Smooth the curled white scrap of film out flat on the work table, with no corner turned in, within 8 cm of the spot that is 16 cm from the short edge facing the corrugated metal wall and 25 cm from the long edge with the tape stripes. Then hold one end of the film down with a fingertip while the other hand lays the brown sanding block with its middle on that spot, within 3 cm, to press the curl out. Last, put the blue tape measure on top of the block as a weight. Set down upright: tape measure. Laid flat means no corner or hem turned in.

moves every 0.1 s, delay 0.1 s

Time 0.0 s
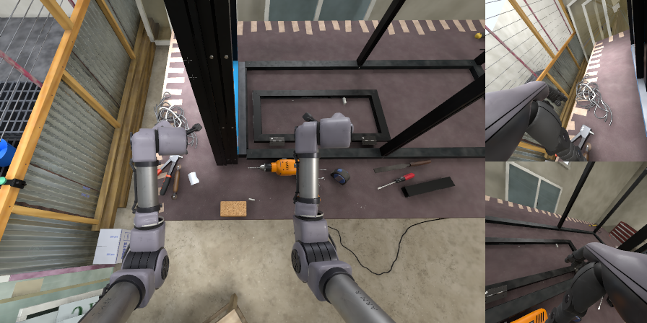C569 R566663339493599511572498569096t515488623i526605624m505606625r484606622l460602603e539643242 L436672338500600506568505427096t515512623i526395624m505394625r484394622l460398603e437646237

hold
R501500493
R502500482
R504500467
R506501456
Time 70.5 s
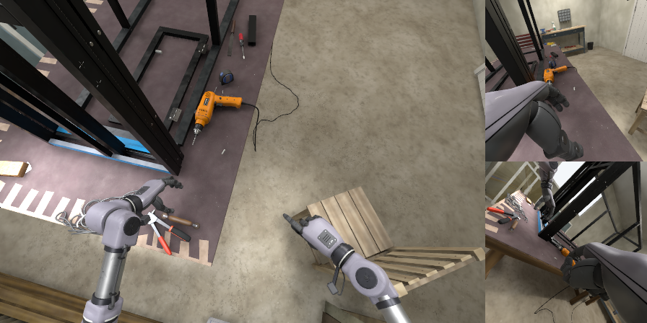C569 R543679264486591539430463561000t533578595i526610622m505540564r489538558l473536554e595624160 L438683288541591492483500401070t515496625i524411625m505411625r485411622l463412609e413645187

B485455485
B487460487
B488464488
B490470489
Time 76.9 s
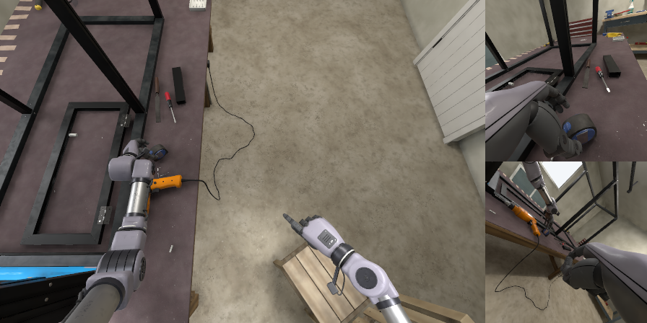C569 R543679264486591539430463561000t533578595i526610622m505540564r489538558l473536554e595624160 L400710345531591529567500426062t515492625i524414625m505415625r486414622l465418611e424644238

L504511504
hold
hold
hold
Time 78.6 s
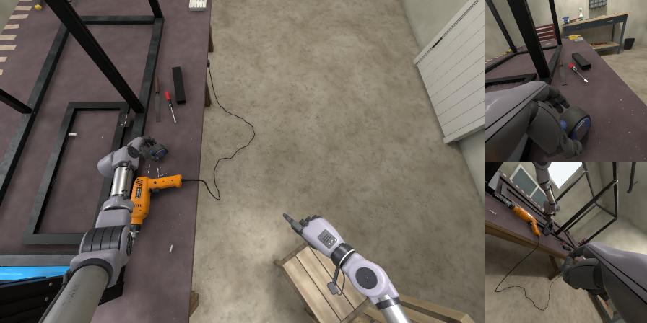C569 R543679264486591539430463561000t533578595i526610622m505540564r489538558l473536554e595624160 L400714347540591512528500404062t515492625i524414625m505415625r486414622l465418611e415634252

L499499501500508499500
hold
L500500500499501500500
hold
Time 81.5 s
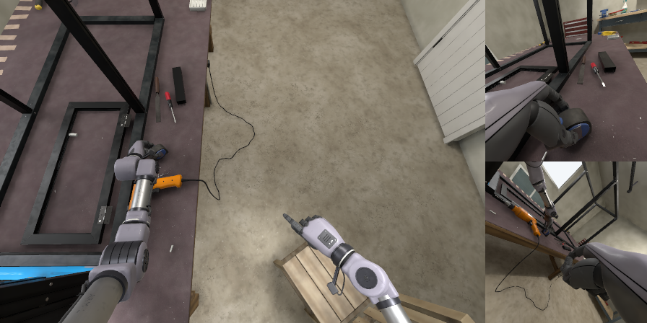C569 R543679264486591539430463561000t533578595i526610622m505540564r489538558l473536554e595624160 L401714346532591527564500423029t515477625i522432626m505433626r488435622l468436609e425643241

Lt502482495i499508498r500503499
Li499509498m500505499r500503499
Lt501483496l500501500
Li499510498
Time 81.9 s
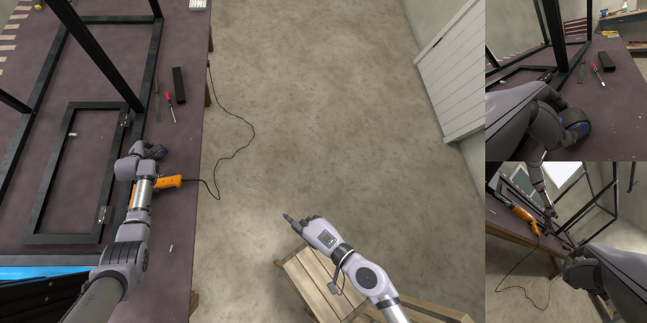C569 R543679264486591539430463561000t533578595i526610622m505540564r489538558l473536554e595624160 L401714346532591527564500423027t515475624i522432625m505433625r488435622l469437609e425643241

hold
hold
L500488500
L500476499
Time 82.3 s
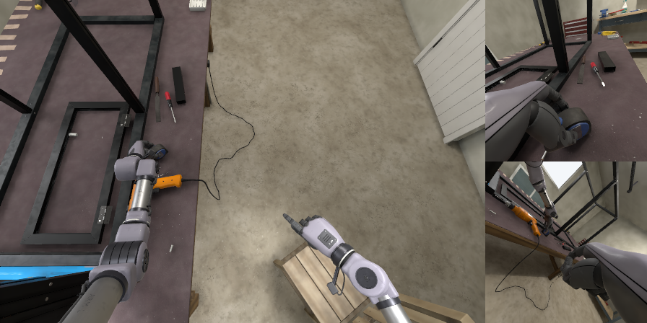C569 R543679264486591539430463561000t533578595i526610622m505540564r489538558l473536554e595624160 L401714346532591527564500423027t515475624i522433626m505433625r488435622l469438609e425643240

L501462499
L503456495500501500500
L508459488500505500500
L513467479500509500500
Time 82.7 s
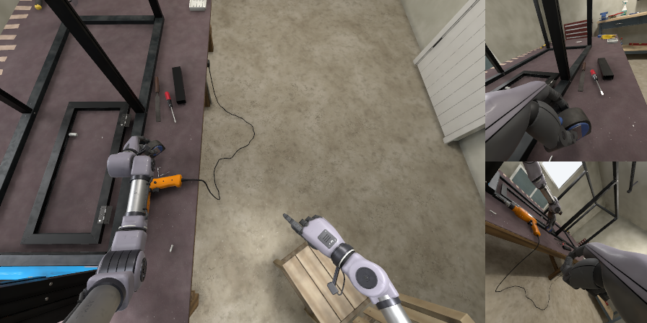C569 R543679264486591539430463561000t533578595i526610622m505540564r489538558l473536554e595624160 L402699344532591527564501423027t515475624i522433626m505433625r488435622l469438609e422646232

L518477471500514499500
L522485466500517499500
L524490462500519499500
L526491459500519499500
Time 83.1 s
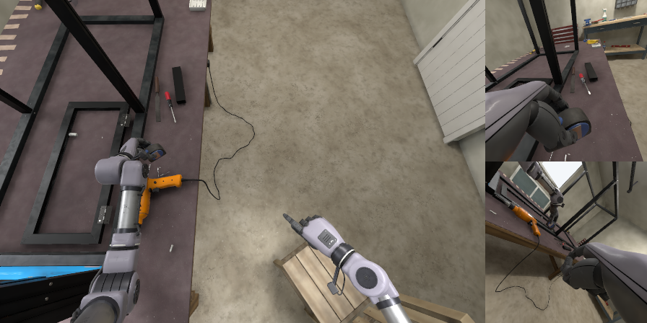C569 R543679264486591539430463561000t533578595i526610622m505540564r489538558l473536554e595624160 L409691334536591522551501414027t515475624i522433626m505433625r488435622l469438609e420648222

L526492459500519499500
L526492460499519499500
L527492460499519500500
L527492460500519499500
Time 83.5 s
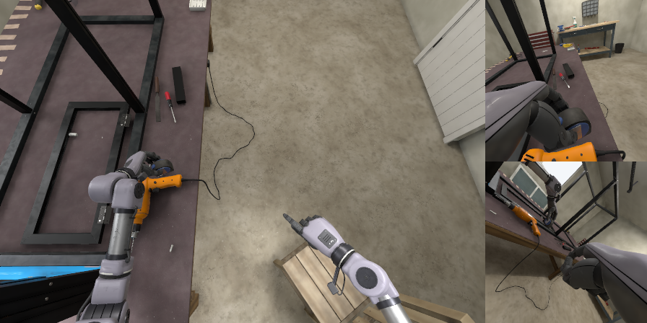C569 R543679264486591539430463561000t533578595i526610622m505540564r489538558l473536554e595624160 L420687317540591511526500404027t515475624i522433626m505433625r488435622l469438609e416648206

L527493459500519499500
L526493459500519499500
L524493463499517499500
L521493468499515499500
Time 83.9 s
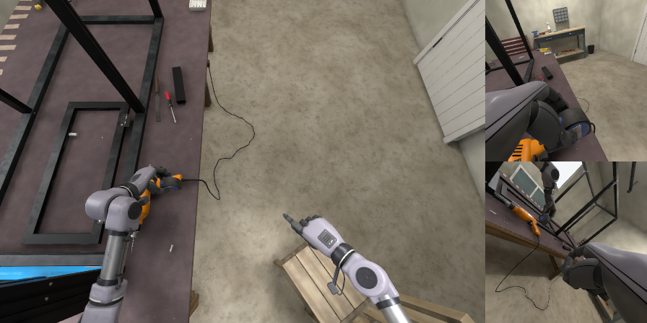C569 R543679264486591539430463561000t533578595i526610622m505540564r489538558l473536554e595624160 L432684298542591499498500400027t515475624i522433626m505433625r488435622l469438609e413646191

L515495477500511499500
L510497484500508499500
L506499492
L502499498
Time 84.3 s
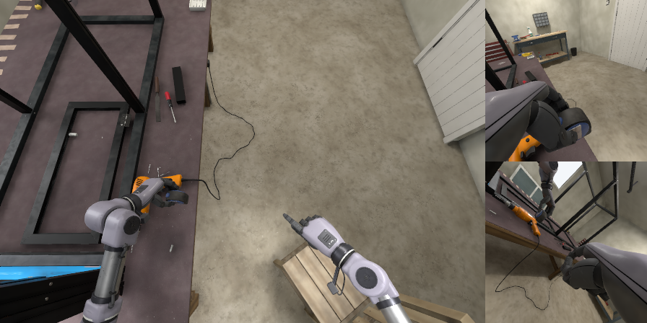C569 R543679264486591539430463561000t533578595i526610622m505540564r489538558l473536554e595624160 L437683289542591494484500401027t515475624i522433626m505433625r488435622l469438609e412645187

hold
hold
B499500500
B494499502
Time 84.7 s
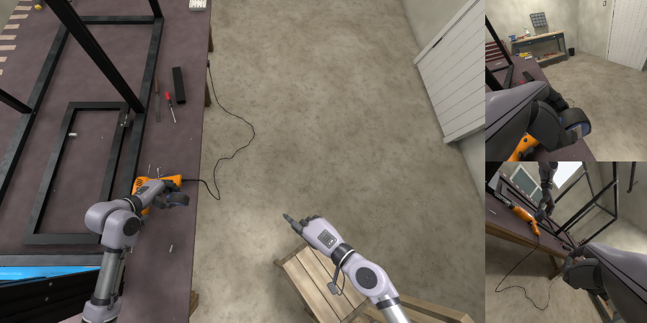C569 R543679264486591539430463561000t533578595i526610622m505540564r489538558l473536554e595624160 L438683288542591493483500401027t515475624i522433626m505433625r488435622l469438609e412645187

L500499500 B485496506
B474493510
B464490514
B455487518
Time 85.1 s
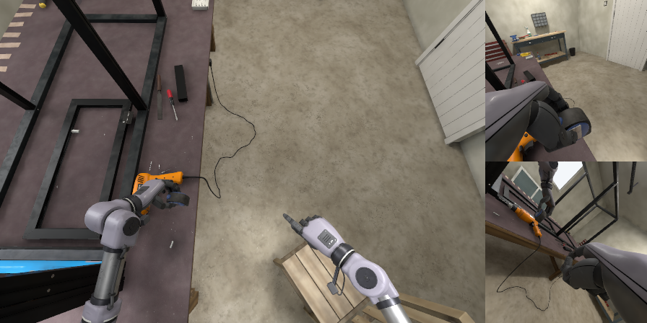C569 R543679264486591539430463561000t533578595i526610622m505540564r489538558l473536554e596624159 L438682288542591493483500401027t515475624i522433626m505433625r488435622l469438609e413645184

B447485521
B440483523
B435482525
B433481526
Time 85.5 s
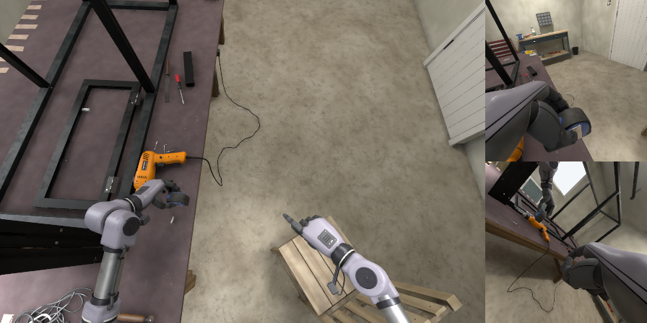C569 R543679264486591539430463561000t533578595i526610622m505540564r489538558l473536554e597624158 L438682288542591493483500401027t515475624i522433626m505433625r488435622l469438609e413645182

B432480527
B434480526
B436481526
B440483524
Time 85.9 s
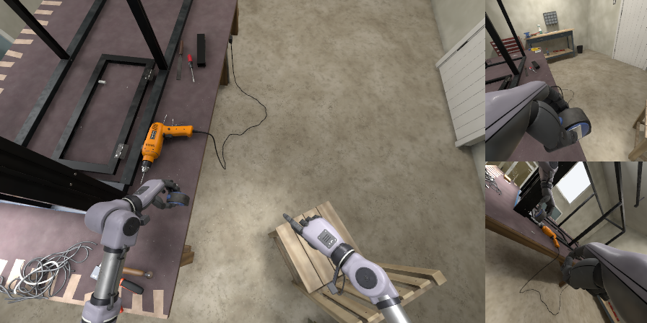C569 R543679264486591539430463561000t533578595i526610622m505540564r489538558l473536554e595624160 L438682288542590493483500401027t515475624i522433626m505433625r488435622l469438609e412645187

B447485521
B453487518
B463490514
B473493511
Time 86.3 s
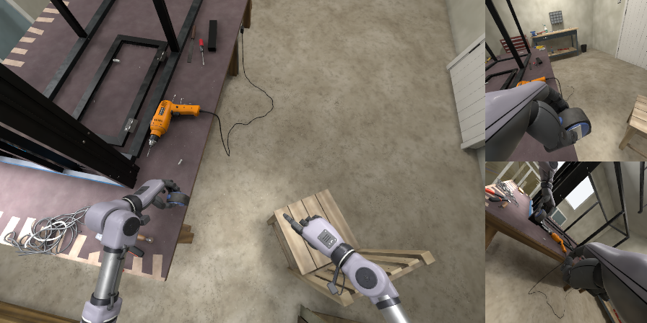C569 R543679263486591539430463561000t533578595i526610622m505540564r489538558l473536554e596624159 L438683288542590493483500401027t515475624i522433626m505433625r488435622l469438609e413645185

B484496507
hold
B499503500
B501508499
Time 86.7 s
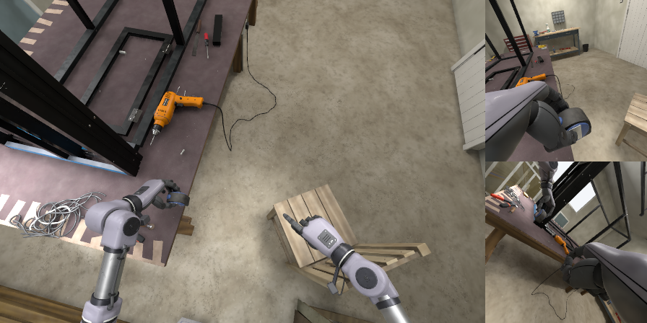C569 R543679264486591539430463561000t533578595i526610622m505540564r489538558l473536554e595624160 L438683288542591493483500401027t515475624i522433626m505433625r488435622l469438609e412645187

B500514500
B500520501
B500525501
B500530501
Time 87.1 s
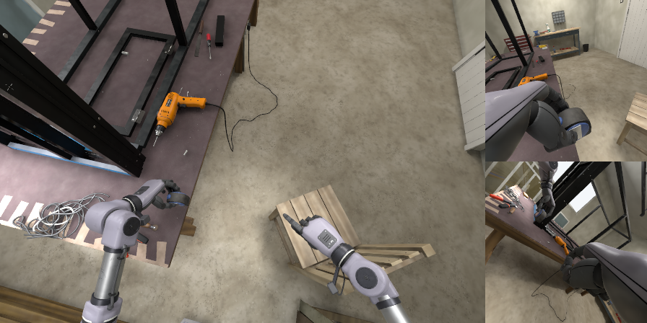C569 R543679264486591539430463561000t533578595i526610622m505540564r489538558l473536554e595624160 L438683288542590493483500401027t515475624i522433626m505433625r488435622l469438609e412645187

B500535501
B500540501
B500545501
B500549501
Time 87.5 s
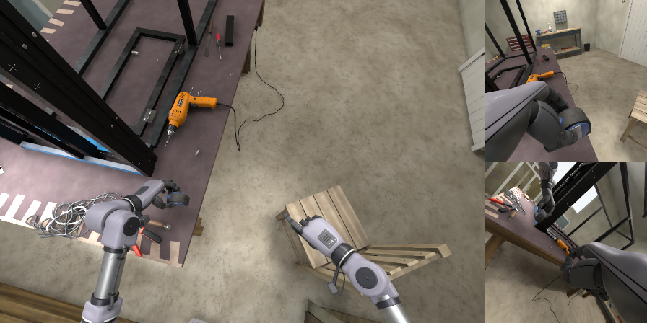C569 R543679264486591539430463561000t533578595i526610622m505540564r489538558l473536554e593624160 L438682288542591493483500401027t515475624i522433626m505433625r488435622l469438609e410645187

B500554502
B500557502
B501561502
B501565502
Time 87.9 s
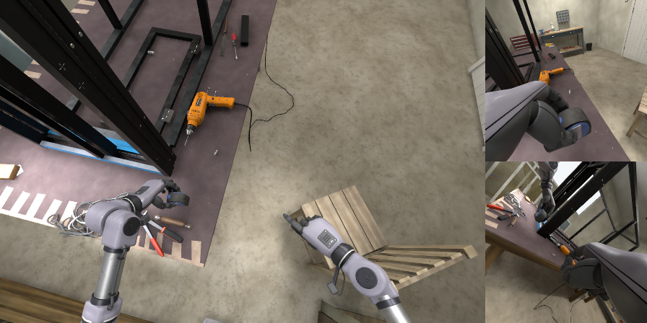C569 R543679264486591539430463561000t533578595i526610622m505540564r489538558l473536554e592624160 L438683288542590493483500401027t515475624i522433626m505433625r488435622l469438609e409645187

B501567502
B500570502
B500574502
B501575502
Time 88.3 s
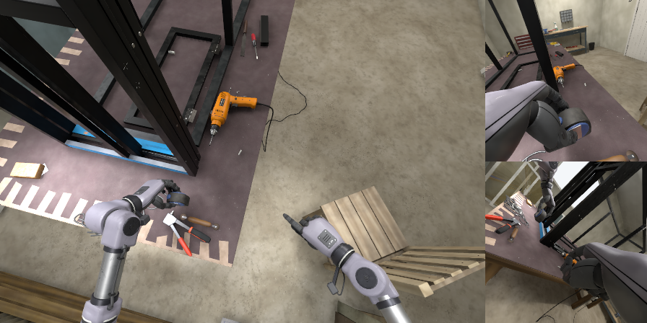C569 R543679264486591539430463561000t533578595i526610622m505540564r489538558l473536554e595624160 L438683288542590493483500401027t515475624i522433626m505433625r488435622l469438609e412645187

B501577502
B501577502
B500579502
B500580502
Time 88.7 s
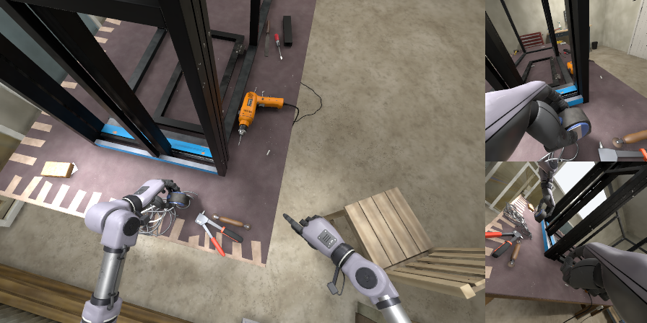C569 R543679264486591539430463561000t533578595i526610622m505540564r489538558l473536554e591624160 L438683288542590493483500401027t515475624i522433626m505433625r488435622l469438609e408645186

B500579502
B501579502
B501579503
B501577503
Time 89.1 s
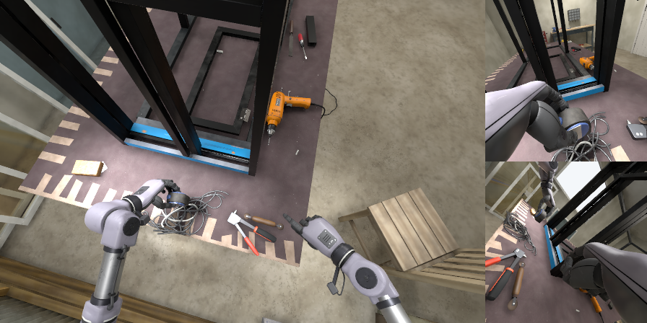C569 R543679264486591539430463561000t533578595i526610622m505540564r489538558l473536554e595624160 L438683288542590493483500401027t515475624i522433626m505433625r488435622l469438609e412645187

B501577502
B501574502
B500573502
B500570502
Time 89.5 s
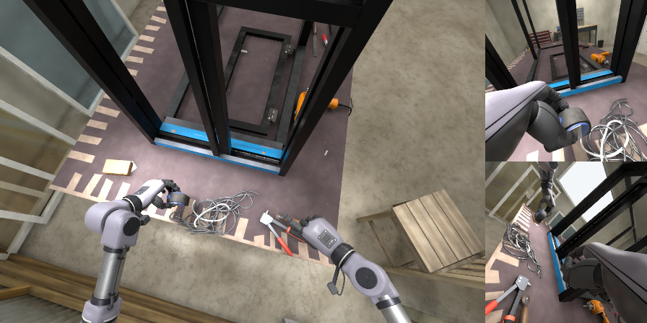C569 R543679264486591539430463561000t533578595i526610622m505540564r489538558l473536554e595624160 L438683288542590493483500401027t515475624i522433626m505433625r488435622l469438609e412645187

B500568502
B501564502
B501561502
B501557501
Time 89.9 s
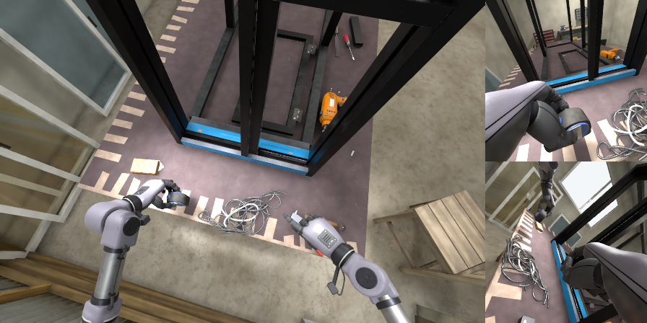C569 R543679264486591539430463561000t533578595i526610622m505540564r489538558l473536554e592624160 L438682288542591493483500401027t515475624i522433626m505433625r488435622l469438609e409645187

B500553501
B500548501
B500544502
B500539501
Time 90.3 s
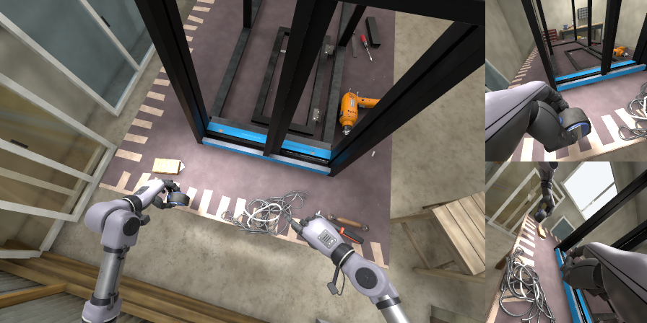C569 R543679264486591539430463561000t533578595i526610622m505540564r489538558l473536554e593624160 L438682288542590493483500401027t515475624i522433626m505433625r488435622l469438609e410645187

B500534501
B501530501
B501525501
B500519500
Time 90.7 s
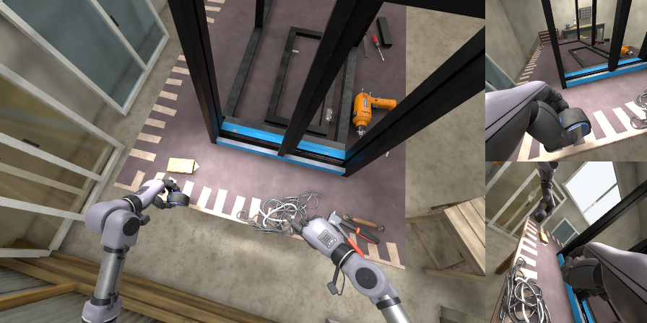C569 R543679264486591539430463561000t533578595i526610622m505540564r489538558l473536554e594624160 L438682288542591493483500401027t515475624i522433626m505433625r488435622l469438609e411645187

B500513500
B500507500
hold
hold
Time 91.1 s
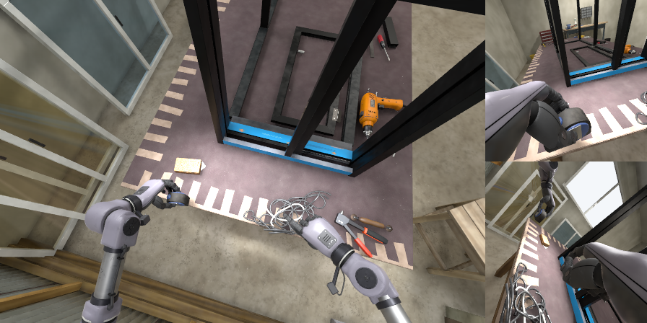C569 R543679264486591539430463561000t533578595i526610622m505540564r489538558l473536554e595624160 L438682288542591493483500401027t515475624i522433626m505433625r488435622l469438609e412645187

hold
hold
hold
L499502511500498500500
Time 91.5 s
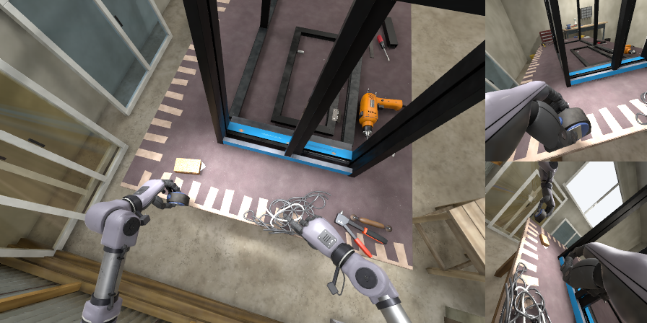C569 R543679264486591539430463561000t533578595i526610622m505540564r489538558l473536554e595624160 L438682288542591493483500401027t515475624i522433626m505433625r488435622l469438609e412645187

L498506522500495500500
L498509536500492500500
L497512543500491500500
L496513549500490500500
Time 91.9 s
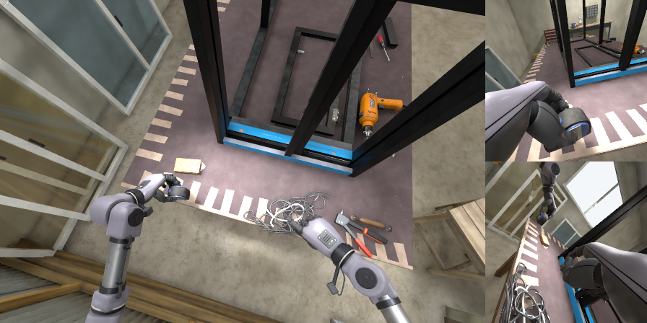C569 R543679264486591539430463561000t533578595i526610622m505540564r489538558l473536554e595624160 L437686298543590496491500400027t515475624i522433626m505433625r488435622l469438609e419649197

L496514550500489501500
L496514551500489501500
L497514549501489501500
L496514542501491501500
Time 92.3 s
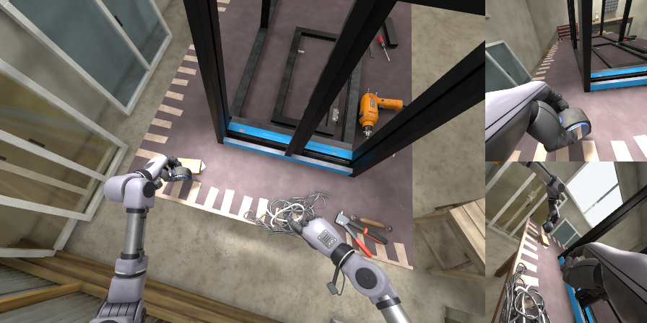C569 R543679264486591539430463561000t533578595i526610622m505540564r489538558l473536554e595624160 L436691316543590501504499400027t515475624i522433626m505433625r488435622l469438609e426651211

L497515531501492501500
L498518519500495501500
L499519510
L499520504
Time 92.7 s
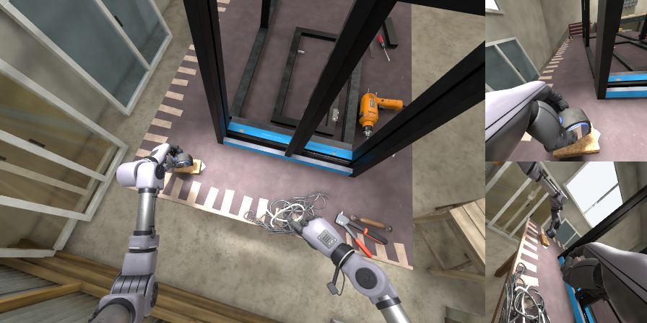C569 R543679264486591539430463561000t533578595i526610622m505540564r489538558l473536554e595624160 L435697330542590506514500401027t515475624i522433626m505433625r488435622l469438609e431650223

L499518502
L500512500
hold
hold
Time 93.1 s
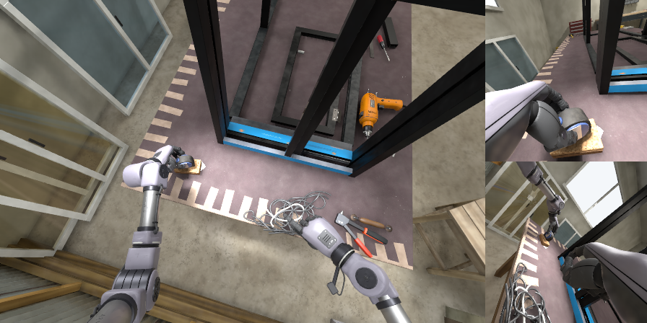C569 R543679264486591539430463561000t533578595i526610622m505540564r489538558l473536554e595624160 L435705331542591506514500401027t515475624i522433626m505433625r488435622l469438609e432649225

hold
L500500500
L500501500
L500503500
L499503500
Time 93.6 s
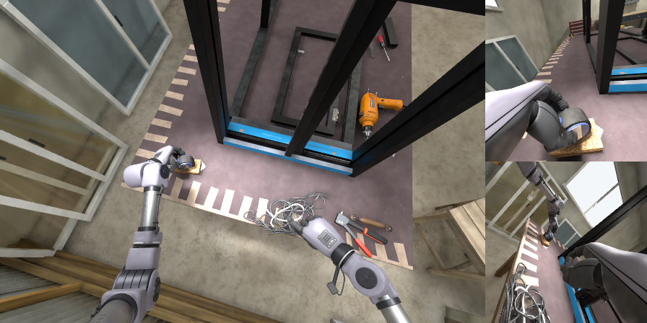C569 R543679264486591539430463561000t533578595i526610622m505540564r489538558l473536554e595624160 L435705331542591506514500401027t515475624i522433626m505433625r488435622l469438609e432649225

L499504500
L499503500
L500503500
L500502500
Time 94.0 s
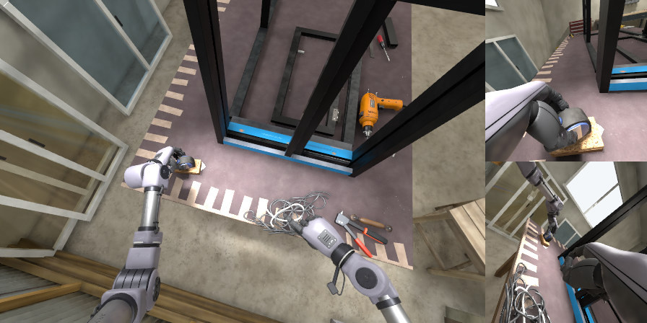C569 R543679264486591539430463561000t533578595i526610622m505540564r489538558l473536554e595624160 L435707331542591506514500401027t515475624i522433626m505433625r488435622l469438609e432649225

L500499500
hold
hold
hold
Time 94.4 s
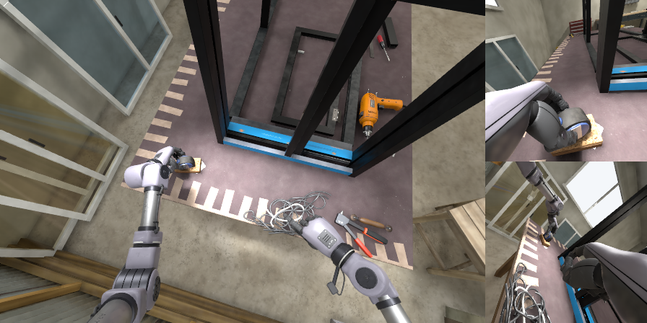C569 R543679264486591539430463561000t533578595i526610622m505540564r489538558l473536554e595624160 L435707331542591506514500401027t515475624i522433626m505433625r488435622l469438609e432649225

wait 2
L501500500t501488497i500507498m500503499r500501500
Lt500497500i500502500m500501500
Lt500501500i500499500m500499500r500499500
Ll500499500
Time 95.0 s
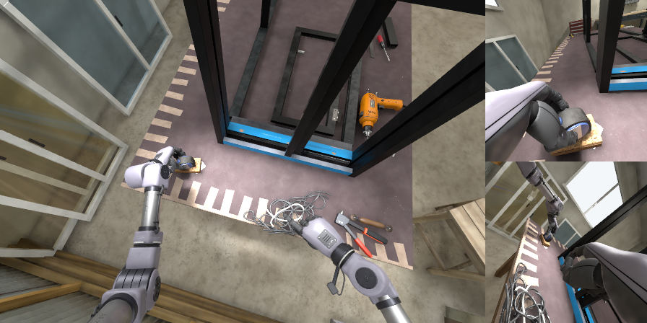C569 R543679264486591539430463561000t533578595i526610622m505540564r489538558l473536554e595624160 L435707331542591506514500401030t515477625i522432626m505432626r488434622l469438609e432649225

Li500499500m500499500r500499500l500498500
L500500500t500501500i500499500m500499500r500499500
Lt500503500i500497500m500497500r500497500l499496500
Lt500507500i501493500m500493500r499491500l498491500
Lt500509500i501491500m500490500r499489500l497485500
Lt500510500i501490500m500489500r499488500
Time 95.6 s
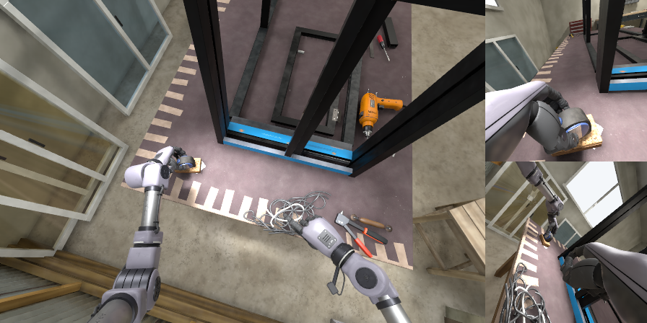C569 R543679264486591539430463561000t533578595i526610622m505540564r489538558l473536554e595624160 L435707331542591506514500401043t515483625i523425626m505425626r487426622l467428610e432649225

Lt500506500l498491500
Ll499495500
hold
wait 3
L496490499t500501500i500498500m500498500r500498500l500498500
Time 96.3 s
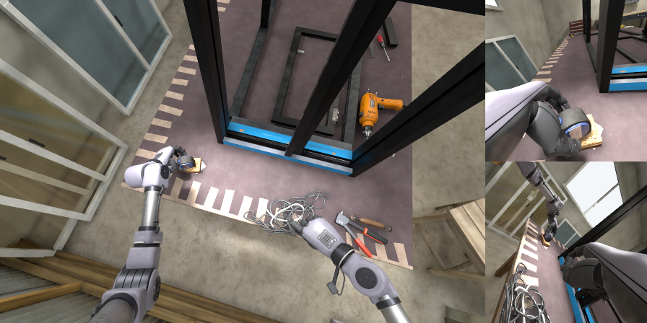C569 R543679264486591539430463561000t533578595i526610622m505540564r489538558l473536554e595624160 L435707331542591506514500401056t515489625i524418626m505418626r486418622l465418610e432649225

L491480497t500504500i501495500m500495500r499494500l499495500
L489470491t500506500i501493500m500493500r499493500l499496500
L490466483
L497467472l500499500
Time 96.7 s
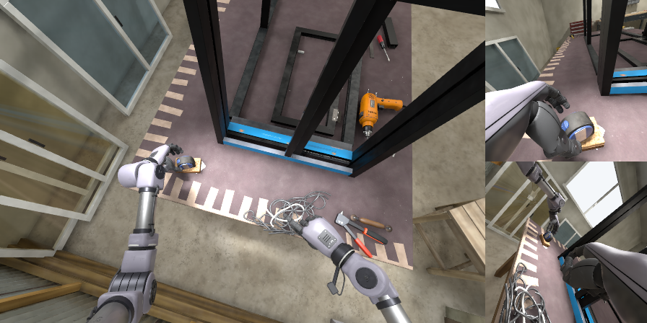C569 R543679264486591539430463561000t533578595i526610622m505540564r489538558l473536554e595624160 L432698329541591506515500401066t515493625i524413626m505412626r486412622l464413609e428650220

L502472463l500498500
L508476457
L509478456l500499500
L509481459
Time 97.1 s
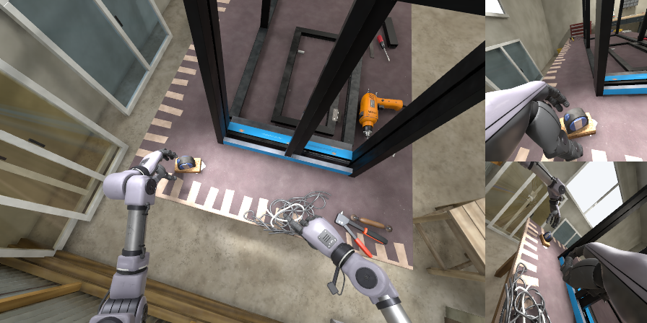C569 R543679264486591539430463561000t533578595i526610622m505540564r489538558l473536554e595624160 L433686314541591506515500401069t515495625i524411626m505411626r485411622l463412609e426651204

L508484463
L507487472
L505491481
L503495491
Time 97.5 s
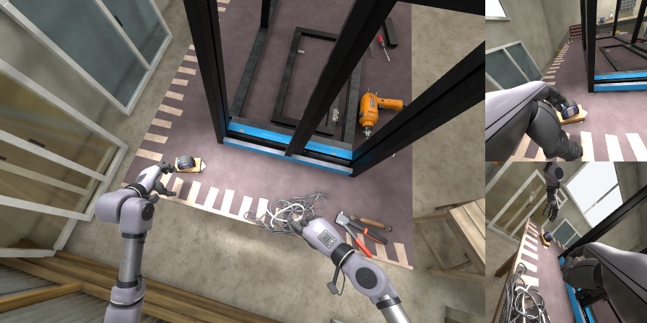C569 R543679264486591539430463561000t533578595i526610622m505540564r489538558l473536554e595624160 L435680301541591506515500401070t515495625i524411626m505411626r485411622l463411609e426650194

hold
hold
hold
hold
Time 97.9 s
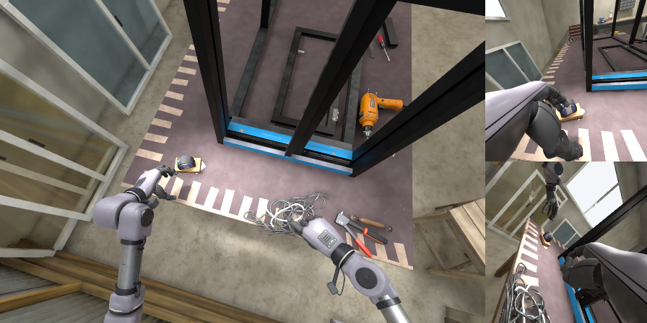C569 R543679264486591539430463561000t533578595i526610622m505540564r489538558l473536554e595624160 L436679298542591506514500401070t515495625i524411626m505411626r485411622l463411609e426649191

hold
hold
hold
hold
